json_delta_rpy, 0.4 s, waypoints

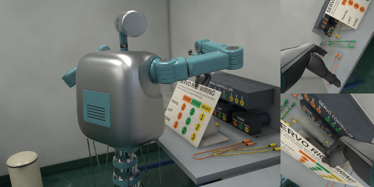R 441 -183 257, -48 29 -83, 70 -44 -56, 0, tips 15 38 123, 21 49 125, 4 51 123. L 438 382 262, 18 17 -97, -68 73 0, 96, tips 15 12 123, 21 -106 124, 4 -106 125. Base. Camera -916 -920 653, 73 63 -26, 63 -77 -7

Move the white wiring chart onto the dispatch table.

{"right": {"position": {"x": -17.7, "y": 11.3, "z": 39.7}, "rotation": {"roll": 5.5, "pitch": 9.1, "yaw": 0.8}, "thumb": {"thumb_x": 3.7, "thumb_y": 27.3, "thumb_z": -12.7}, "index": {"index_x": -2.4, "index_y": -19.7, "index_z": -10.6}, "middle": {"middle_x": 0.7, "middle_y": -5.6, "middle_z": -3.0}}, "left": {"position": {"x": 0.0, "y": 0.1, "z": 0.4}, "rotation": {"roll": 0.0, "pitch": 0.2, "yaw": 0.6}}, "base": {"forward": 0.0, "left": 0.2, "turn_left": 0.0}}
